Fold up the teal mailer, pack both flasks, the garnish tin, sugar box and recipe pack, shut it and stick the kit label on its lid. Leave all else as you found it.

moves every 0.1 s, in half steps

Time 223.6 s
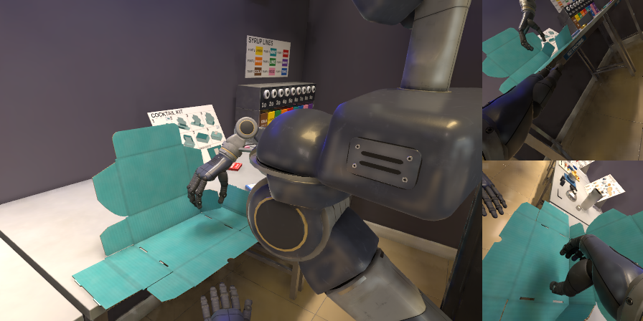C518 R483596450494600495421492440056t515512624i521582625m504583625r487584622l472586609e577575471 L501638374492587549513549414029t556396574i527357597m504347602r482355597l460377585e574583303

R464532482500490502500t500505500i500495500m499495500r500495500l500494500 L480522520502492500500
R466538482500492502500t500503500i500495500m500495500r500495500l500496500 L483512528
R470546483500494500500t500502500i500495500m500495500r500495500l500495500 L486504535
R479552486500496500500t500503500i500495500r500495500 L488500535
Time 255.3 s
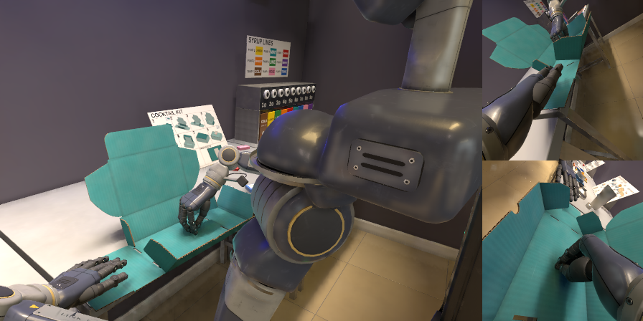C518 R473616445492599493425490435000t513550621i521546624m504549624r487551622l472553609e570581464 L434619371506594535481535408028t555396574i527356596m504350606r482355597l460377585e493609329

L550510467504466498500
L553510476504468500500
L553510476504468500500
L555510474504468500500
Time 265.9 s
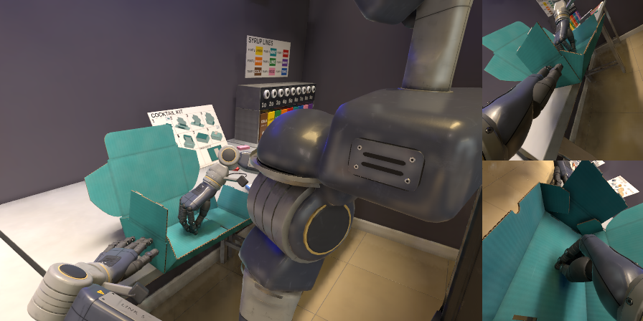C518 R473616445492599494425490435000t513550621i521546624m504549624r487551622l472553609e570581464 L446617389504591541490541409028t555396574i527357596m504349606r482355597l460377585e505612324

Li502501502
hold
hold
Li502501501
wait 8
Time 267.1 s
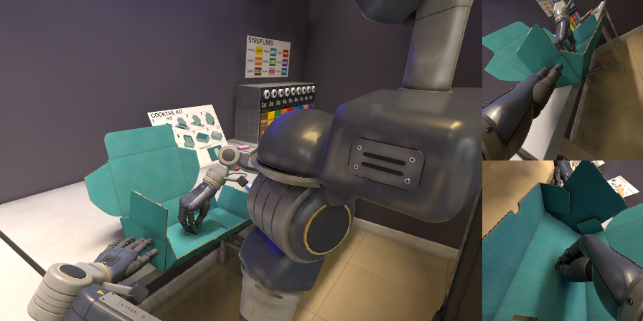C518 R473616445492599494425490435000t513550621i521546624m504549624r487551622l472553609e570581464 L446617389504591541490541409028t555396574i527357597m504349606r482355597l460377585e505612324

L499504494498498500500
L496506485500494500500
L493510475502492500500
L490512467500490500500i501500500
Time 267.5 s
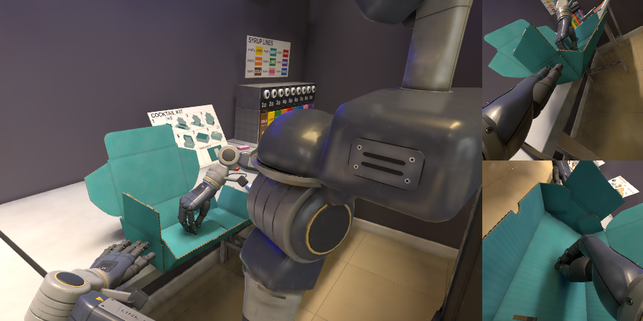C518 R473616445492599493425490435000t513550621i521546624m504549624r487551622l472553609e570581464 L445618386503591542494542409028t555396574i528357597m504349606r482355597l460377585e507612324

L486516464500490500500
L485520468500492500500
L489524469500494500500i500499500
L493524467498494500500i499500500
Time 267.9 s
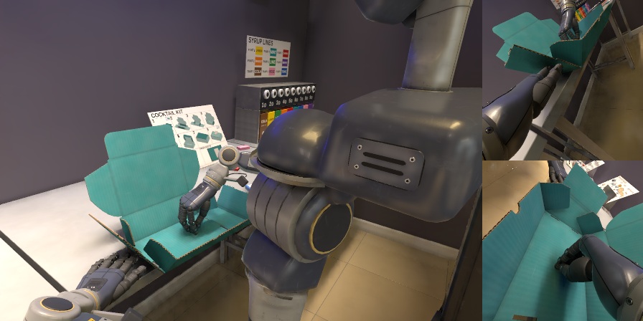C518 R473616445492599493425490435000t513550621i521546624m504549624r487551622l472553609e570581464 L442622379500591542500542409028t555396574i528357597m504349606r482355597l460377585e510613325

L501516458498494500500
L510506449496496502500i499500500
L517494435
L522484424494500499500
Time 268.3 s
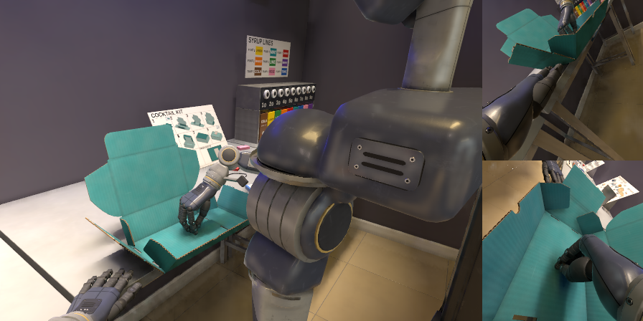C518 R473616445492599493425490435000t513550621i521546624m504549624r487551622l472553609e570581464 L443624367498591541502541409028t555396574i527356597m504349606r482355597l460377585e513613326

L526474422492500499500
L526462430492502499500
L523442450490506499500
L522424468488508499500e468488456
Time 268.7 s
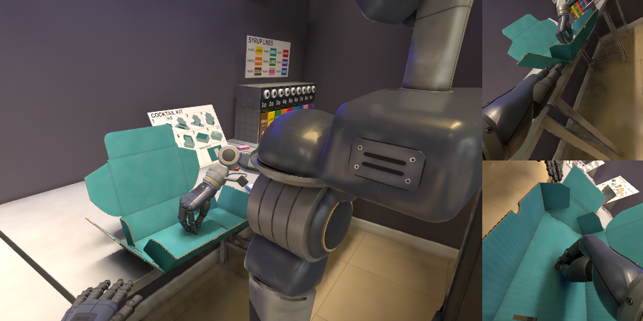C518 R473616445492599494425490435000t513550621i521546624m504549624r487551622l472553609e570581464 L449616352498593536501536407028t555396574i527356597m504349606r482355597l460377585e512613323

L522414486488508499500e462480438
L520414498488510499500e459472431
L518420522490512499500
L513426546492510499500
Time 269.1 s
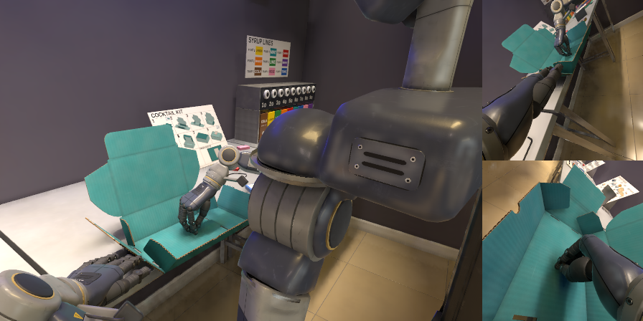C518 R473616445492599494425490435000t513550621i521546624m504549624r487551622l472553609e570581464 L453597351501596527494527404028t555396574i527356597m504349606r482355597l460377585e503608310

L510430557492510499500e431464466
L508432557492510501500e429452454
L507446547494508501500e440450457
L506462535496506500500e459458467
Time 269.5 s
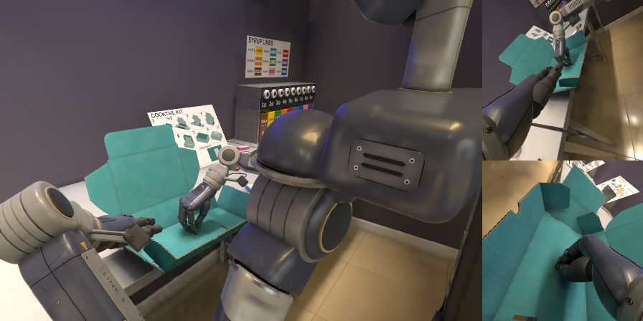C518 R473616445492599493425490435000t513550621i521546624m504549624r487551622l472553609e570581464 L455583363502598521487521403028t555396574i527356597m504349606r482355597l460377585e488598302

L504482521
hold
L502500502
hold
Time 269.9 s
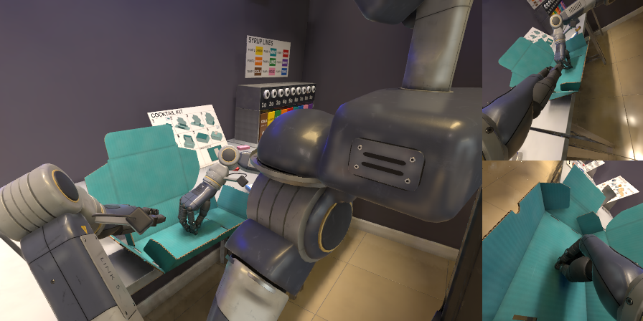C518 R473616445492599494425490435000t513550621i521546624m504549624r487551622l472553609e570581464 L455581365503598520486520403028t555396574i527356597m504349606r482355597l460377585e485595300

Lm500496495
Lt510507504i499505505m500497496
Lt523531520i497516516m500508507r501506506l501501502
Lt515561538i496525521m500528518r503513511l503503504
Lt481584545i495531520m500535517r504527519l507509510
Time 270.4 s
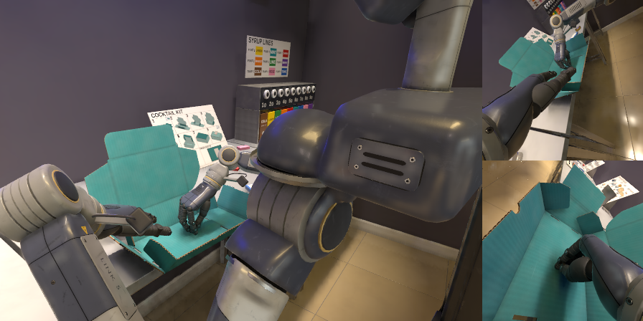C518 R473616445492599494425490435000t513550621i521546624m504549624r487551622l472553609e570581464 L455581365503598520486520403044t576425594i524371612m504360616r483362604l461378587e486595300

Lt443585530i497522512m500532509r504526517l510516514
Lt446557511r503521511l507512510
Lt471526500i500504502m500508501r501513505
Lt493511497m500503500l501502502
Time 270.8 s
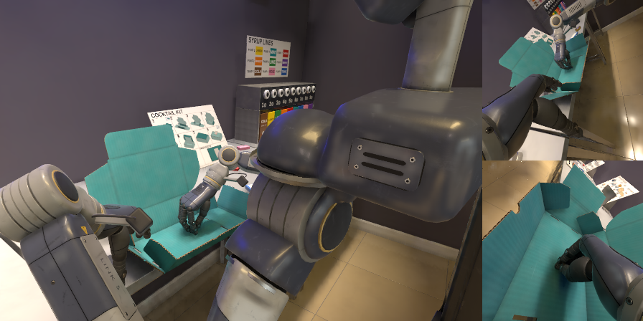C518 R473616445492599494425490435000t513550621i521546624m504549624r487551622l472553609e570581464 L455581365503598520486520403096t521508624i521393624m504392625r487391621l470393600e486595300

Lt495505499
R508526501 Lt494500500i500503501m500504500r500504500l502505504
R508520501 L500498514500502500500
R508510501 L501496530498504502500t498497501i500504501m500504500r500503500e481484494
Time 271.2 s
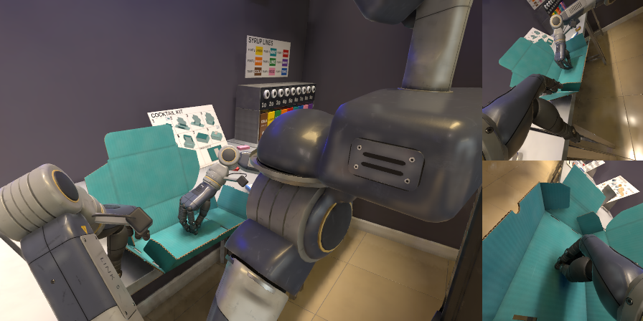C518 R473616445492599494425490435000t513550621i521547624m504549624r487551622l472553609e570581464 L455581366503598520485521403096t515511624i521398625m504397625r487396622l472397603e485595300

R508494501 L503494547496504502500t500495501i500503500m500505500r500505500l500506503
R508476501 L504490557496506502500t500491501i500505500m500508500r500509500l500507503
R512456503500504502500t505517491i498490495m501494497r500501500l500501500 L505490563498506502500t500488500i500505499m500512500r500512500
R520442504500508502500t503501499i499500499m500501499r500503500l500503500 L505490563498506502500t500490500m500512500r500512500l501506503
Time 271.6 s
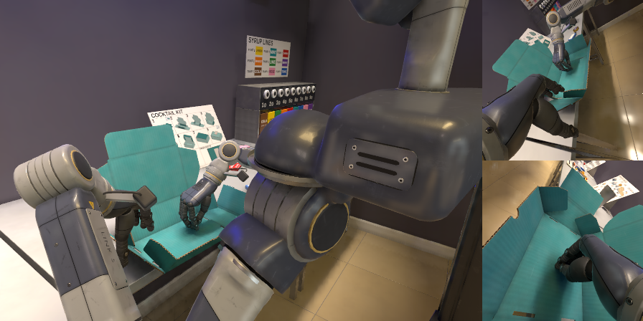C518 R474611446493600494424491436000t513550621i521547624m504550625r487551622l472553609e571580465 L455579378503599517481517403079t515501625i521407628m504406625r487406622l472404606e477590302

R527428507498510504500t502485503i501512502m500508501r500508500l498509500 L506490561498506502500t500490500i500502498m500512500r500512500l501512503
R533414510495512506500t502488503i500508501m500505501r500504500l500504500e528480523 L506492561498506502500t500489500i500506499m500512500r500512500l500516502
R537410512495516506500t502480504i500511501m501509501r500508499l500508500 L505492563498506502500t500490500i500509500m500512500r500512500l500514501
R541414510495516508500t502490502i499505500m500504500r500503500l501503500 L503490565496506502500t500491500i500510500m500512500r500512500l500511500
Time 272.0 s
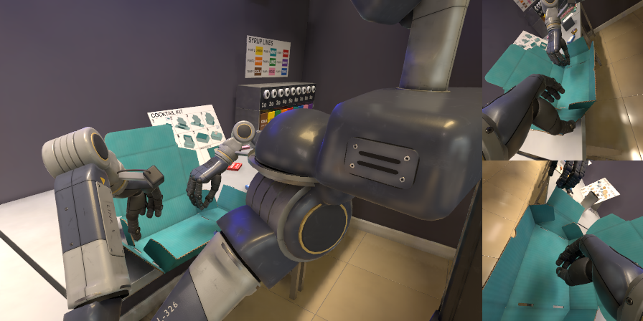C518 R480594448489599493419487444004t514538624i521557625m504557625r487558622l472560609e577576470 L455577392503599514477515404055t515488625i521414626m504422626r487422622l472421609e467584309

R547436509493518513500t501488501i500511500m500511500r500511500l501508500 L505490563496506502500t500491500i500510500m500512500r500512500l500510500
R553462508492522519500t500497500i500504500m500504500r500504500l500503500 L505490563498506502500t500491500i500511500m500508500r500507500
R556482504492522521500t500490500i500510500m500510500r500510500l500509500 L505492563498508502500t500490500i500513500m500511500r500511500l500511500
R554490502491522523500t500497500i500503500m500502500r500503500l500504500 L506496561498506502500t500496500i500507500m500506500r500505500l500505500
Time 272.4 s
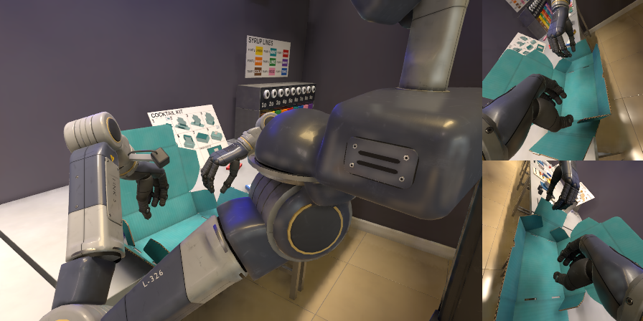C518 R490584449474596490414473458023t515528624i521566625m504566625r487567622l472567610e590583468 L456576406503599511471511405030t515477625i521428626m504435626r487434622l472432609e459577319

R552494500491522523500t500490500i500510500m500510500r500510500l500511500e571560455 L506508559498506502500t500495499i500507499m500506499r500506500l500505500
R552496500491522523500t500497500i500502500m500503500r500502500l500503500 L506520555498506502500t500494499i500507499m500506499r500506500l500505500
R552496500491522523500t500490500i500509500m500510500r500509500l500510500 L509534547498506502500t500495500m500505500l500505500
R552496500491520523500t500497500i500502500m500502500r500502500l500502500 L510542541498504502500t500496500i500504500m500504500r500506500l500506500
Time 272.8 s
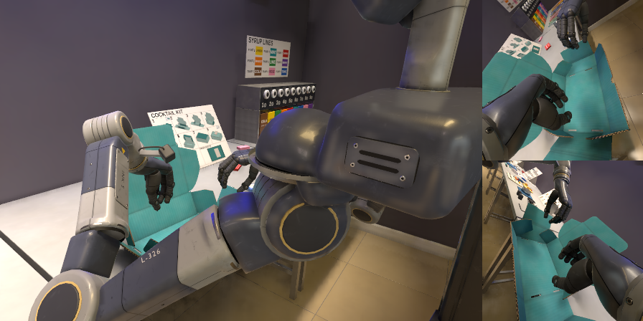C518 R501582450456589490414455475039t515520625i521573625m504574625r487574622l472576610e604597455 L457580418503600508467509406015t515470624i521437625m504443625r487442622l472440609e456575328

R552496500493520523500t500490500i500510500m500510500r500510500l500510499 L510548537498504502500t500496500i500504500m500505500r500506500l500506500
R552498500493522523500t500497500i500503500m500502500r500503500l500504500 L508548537498504502500t500495500i500504500m500505500r500505500l500506500
R547506497493520523500t500490500i500510500m500510500r500510500l500509499 L508548537498504502500t500495500i500504500m500504500l501504500
R539514494495518524500t500485500i500515500m500515500r500515500l501509498 L510548533498504502500t500495500i500504500
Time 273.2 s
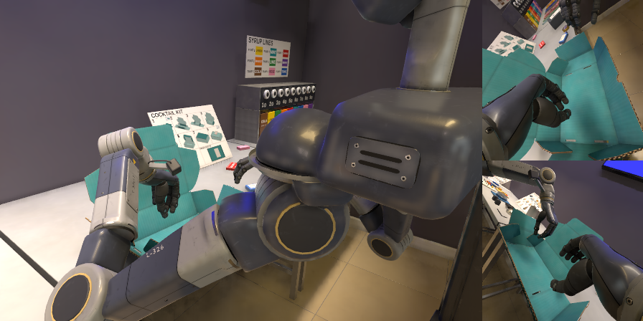C518 R511581450438579494422438491055t515512625i521582625m504582625r487582622l472585609e610611429 L458590427502600506464506407005t515465624i521442625m504448625r487448622l472447609e457578334

R527522493500516522500t500478499i500519500m500522500r500519500l501514495 L507542525498504502500t500495500i500504500
R519524492502514522500t500481498i500518498m500519499r500518499l500513495 L504532517t500495500i500505500
R515526492502514522500m500511499 L503528510t499495500i500505500
R517534488501516524500i500505499l500505498e407458355 L506530505t500498500i500501500m500501500
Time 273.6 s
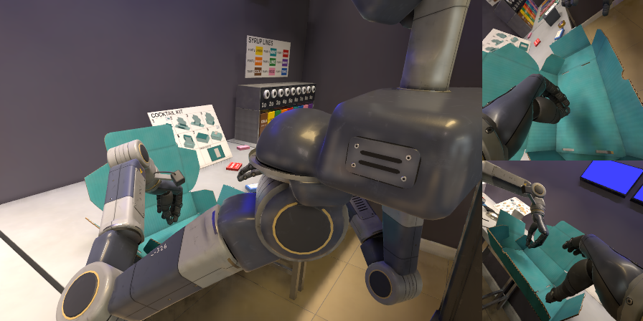C518 R515586450425566503434425500096t515489623i521604624m504605625r487605621l472602604e591612390 L459598431501600504462505408000t515459625i521447626m504449625r487449622l473447609e458580337

R520540486501516524500l500503498 L504530500t501487495i500506497m500504498
R522542486501516526500 L504528500t503475488i499513494m500507496
R517542494501516526500 L504528502t505466481i498519491m501509495
R504546502503518526500e464458458 L504530502t505469482
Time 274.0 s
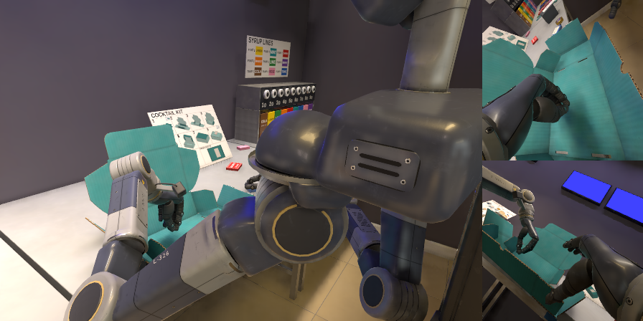C518 R518594448414549514451413507096t515488623i521606624m504606625r487606621l473602604e578600367 L460605431501600505462505408000t515453622i522447625m504451624r487449622l473447609e460584336

R491546511503516525500 L504530502
R482542516502512516500 L504530500t504473484
R480530518501508510500 L504528500
R489514509502504504500 L504522500
